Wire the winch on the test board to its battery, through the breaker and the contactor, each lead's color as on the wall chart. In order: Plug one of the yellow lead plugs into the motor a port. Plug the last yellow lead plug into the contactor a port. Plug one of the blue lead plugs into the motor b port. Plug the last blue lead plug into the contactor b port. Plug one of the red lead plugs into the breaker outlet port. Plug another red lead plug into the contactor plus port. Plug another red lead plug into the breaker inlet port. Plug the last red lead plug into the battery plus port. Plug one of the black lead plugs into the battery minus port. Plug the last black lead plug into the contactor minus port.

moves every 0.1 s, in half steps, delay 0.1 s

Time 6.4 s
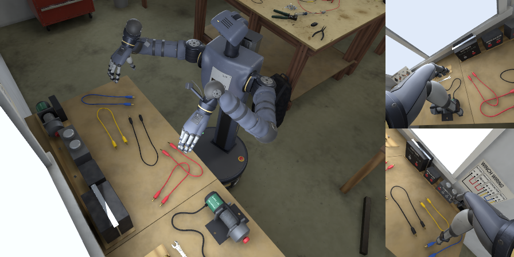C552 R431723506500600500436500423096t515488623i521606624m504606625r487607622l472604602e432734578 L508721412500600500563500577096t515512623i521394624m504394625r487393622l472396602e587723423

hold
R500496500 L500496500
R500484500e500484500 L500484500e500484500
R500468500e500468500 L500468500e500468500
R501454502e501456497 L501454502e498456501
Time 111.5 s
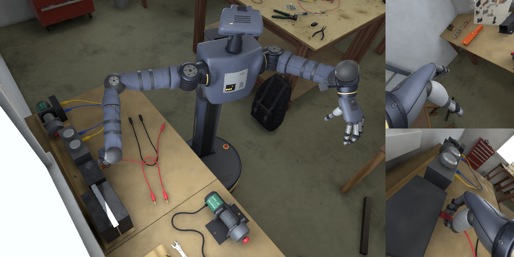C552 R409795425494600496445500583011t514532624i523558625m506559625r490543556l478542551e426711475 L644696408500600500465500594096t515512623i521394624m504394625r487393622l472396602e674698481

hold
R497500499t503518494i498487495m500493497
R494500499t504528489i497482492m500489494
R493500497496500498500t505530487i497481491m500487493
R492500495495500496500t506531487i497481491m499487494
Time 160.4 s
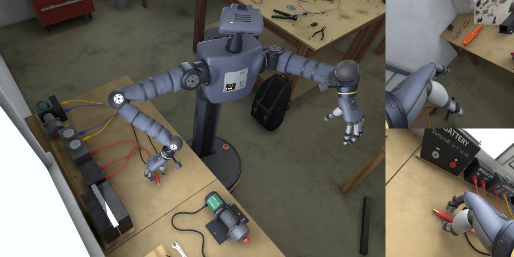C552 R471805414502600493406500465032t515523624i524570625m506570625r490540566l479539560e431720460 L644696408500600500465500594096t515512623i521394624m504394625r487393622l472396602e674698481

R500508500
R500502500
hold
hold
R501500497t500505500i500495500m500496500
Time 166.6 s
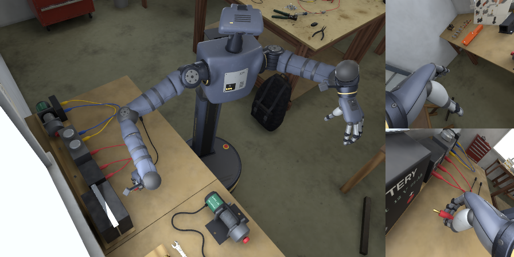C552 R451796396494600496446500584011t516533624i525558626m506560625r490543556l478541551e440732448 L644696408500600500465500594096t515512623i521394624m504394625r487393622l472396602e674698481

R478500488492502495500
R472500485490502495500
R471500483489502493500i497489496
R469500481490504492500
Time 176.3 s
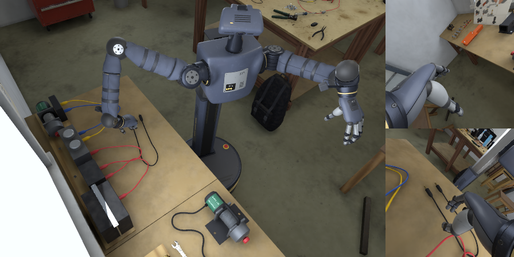C552 R429788475494600506566500575035t515522624i524572626m506571626r490540566l478539560e432677493 L644696408500600500465500594096t515512623i521394624m504394625r487393622l472396602e674698481

R493526575500534500500
R495528576500534500500e499508536
R497530570500532500500
R498530565499530498500
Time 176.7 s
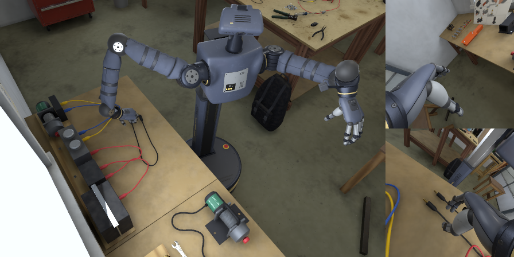C552 R428794492496600507584500555035t515522624i524572626m506571626r490540566l478539560e432677500 L644696407500600500465500594096t515512623i521394624m504394625r487393622l472396602e674698481

R495524553500524500500
R496520538500518500500
R497514525500512500500
R496508517500508500500
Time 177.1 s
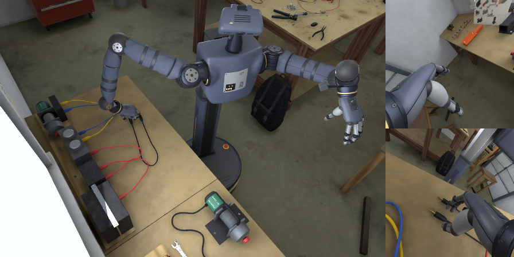C552 R427800503497600507592500540035t515522624i524572626m506571626r490540566l478539560e431680505 L644696408500600500465500594096t515512623i521394624m504394625r487393622l472396602e674698481

R500504507
hold
R500500500
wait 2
R499504498
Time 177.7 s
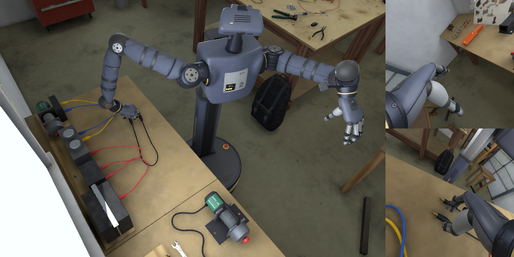C552 R427801504497600507593500538035t515522624i524572626m506571626r490540566l478539560e431681506 L644696408500600500465500594096t515512623i521394624m504394625r487393622l472396602e674698481

R496510498
R495516496
R497518495
R501522497
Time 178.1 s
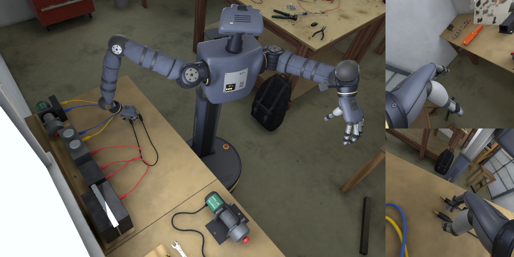C552 R426803504497600507593500538035t515522624i524572626m506571626r490540566l478539560e430683505 L644696408500600500465500594096t515512623i521394624m504394625r487393622l472396602e674698481

R502522499
R500516500
R500510500
R500506500
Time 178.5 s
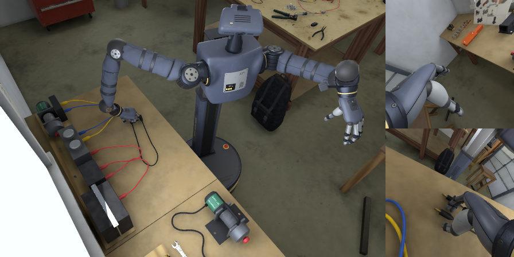C552 R426807503497600507593500538035t515522624i524572626m506571626r490540566l478539560e429687503 L644696408500600500465500594096t515512623i521394624m504394625r487393622l472396602e674698481

hold
hold
hold
Rt500505500i499493500m500495500
hold
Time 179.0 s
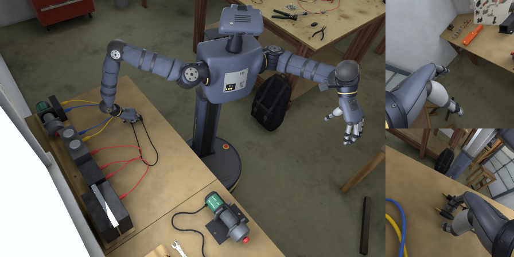C552 R426808503498600507593499538033t515523624i524570626m506571625r490540566l478539560e428687503 L645696408500600500465500594096t515512623i521394624m504394625r487393622l472396602e674698481

Rt500505500i500493499
Rt500505500i500493499m500495500
Rt500504500i500494500
Rt500504500m500496500
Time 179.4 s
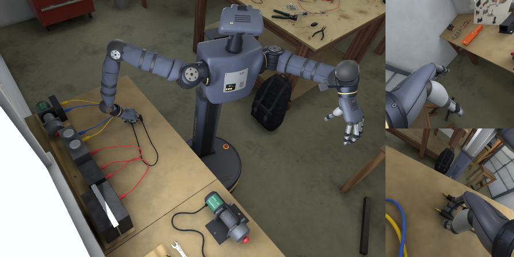C552 R426808503498600507593500538020t515528624i524562625m506565625r490540566l478539560e428687503 L645696408500600500465500594096t515512623i521394624m504394625r487393622l472396602e674698481

Rt500504500i500495500m500496500
Rt500505500i500494500m500496501
Rt500500499i500499500m500496501
Rt500500499m500495500
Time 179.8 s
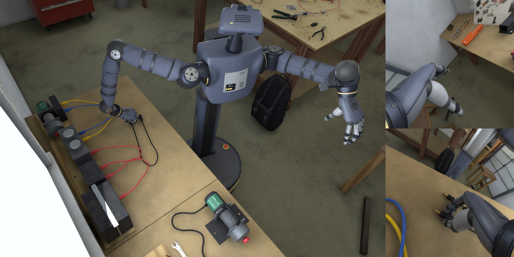C552 R426808503498600507593500538013t515531625i524558626m506560625r490540566l478539560e428687503 L645696408500600500465500594096t515512623i521394624m504394625r487393622l472396602e674698481

Rt500503500i500498499m500499500
Rt501510498i499493498m500498498r500500499l501500499
Rt501516496i499491497m500496498r500500497l501500497
Rt502519494i498490497m499493497
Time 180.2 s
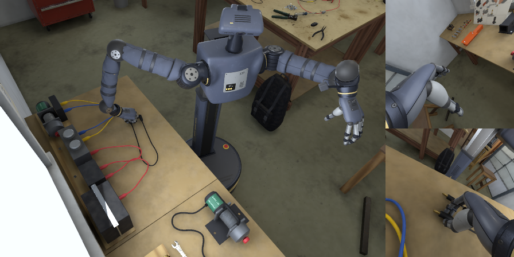C552 R426808503497600507593500538012t515531625i524557626m506559625r490540566l479539559e428687503 L645696408500600500465500594096t515512623i521394624m504394625r487393622l472396602e674698481

Rr500500497l501500497
Rr500500497l501500497
Ri498490496
R500496500r500500497l500500498
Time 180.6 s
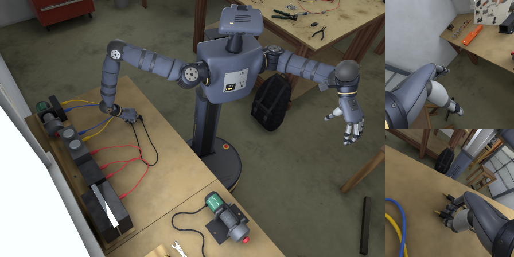C552 R426808503497600507593500538011t514532624i524557626m506559625r490540562l480539555e428687503 L645696408500600500465500594096t515512623i521394624m504394625r487393622l472396602e674698481

R501486497500498500500e505490508
R502472496500496500500r500501497l500501498
R503458493500494500500
R504446488500488500500
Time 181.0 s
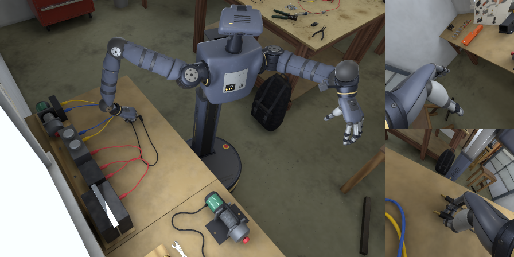C552 R426803502497600507592500540011t514532625i525556626m506559625r490540559l479540553e430685504 L644696408500600500465500594096t515512623i521394624m504394625r487393622l472396602e674698481

R503438479500480500500r500501498l500501499
R503436470499474503500e523450502
R502438458498470504500
R505442447497466502500t503517494r499501499l500501499
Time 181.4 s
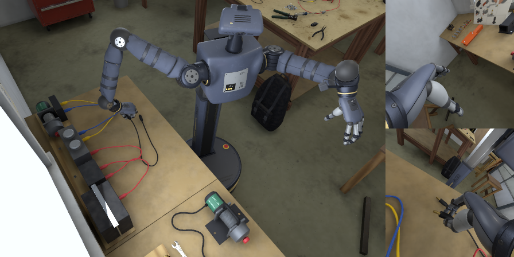C552 R427790497495600506584501554011t514532625i525556626m506559625r490541557l479541552e434674505 L644696407500600500465500594096t515512623i521394624m504394625r487393622l472396602e674698481

R506448437497464502500
R503456432498464504500
R497464431496466505500
R498472428495466503500
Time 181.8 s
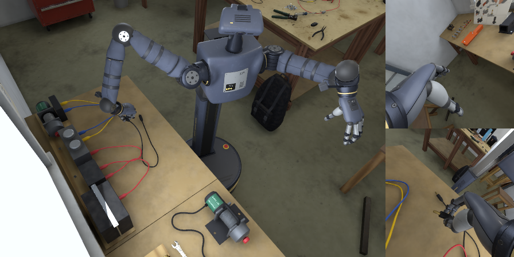C552 R427778483491600502566505575011t514532624i525556626m506559625r490542556l478542551e438667501 L645696408500600500465500594096t515512623i521394624m504394625r487393622l472396602e674698481

R505478424497466502500e497506476
R512482422497468502500
R516484419496470500500t504517495i497489496r500501499
R519484417496472500500
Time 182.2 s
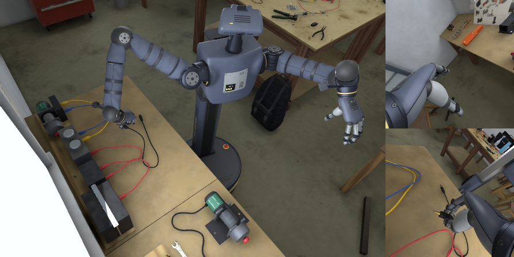C552 R429773465489599496545508589011t514532624i525556626m506559625r490542556l478542551e438667495 L644696408500600500465500594096t515512623i521394624m504394625r487393622l472396602e674698481

R523488415496472500500
R526490413496472500500
R527492410497472502500
R529494414497472502500
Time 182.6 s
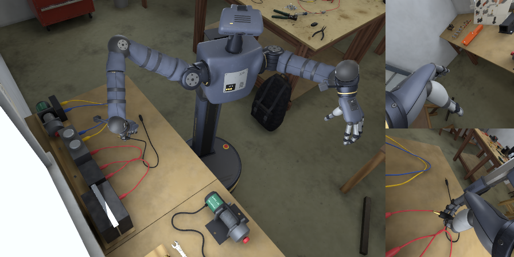C552 R434771446490599491524511596011t514532624i525556626m506559625r490543556l478542551e436671486 L644696408500600500465500594096t515512623i521394624m504394625r487393622l472396602e674698481

R527498419496472500500e485544457
R528502424496472500500
R532506426497470499500
R536510426497470499500
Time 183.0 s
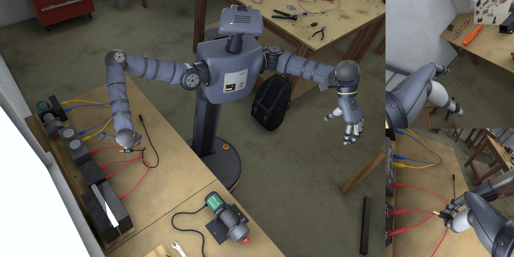C552 R440770428492599487503513599011t514532624i525556626m506559625r490543556l478542551e433680476 L644696408500600500465500594096t515512623i521394624m504394625r487393622l472396602e674698481

R541518425496472498500
R544524428498472497500
R542528431499472498500
R536528440497476499500
